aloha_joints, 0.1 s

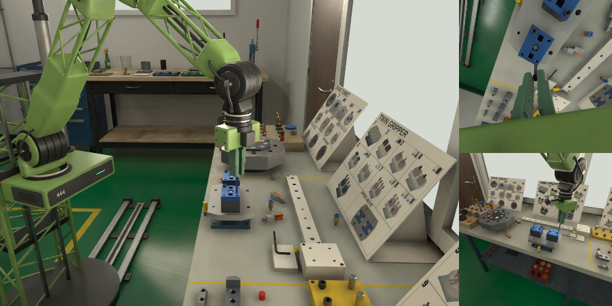R joints 8 34 94 0 52 -163, 868 -110 165, 0 -1 -100, 42 91 -1, 9. Torso joints 580. Camera 1154 -875 535, -35 87 -35, 93 37 0
[0.133, 0.596, 1.642, -0.008, 0.906, -2.837, 0.08, 0.580]

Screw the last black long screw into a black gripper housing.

[0.130, 0.593, 1.652, -0.018, 0.885, -2.827, 0.08, 0.580]
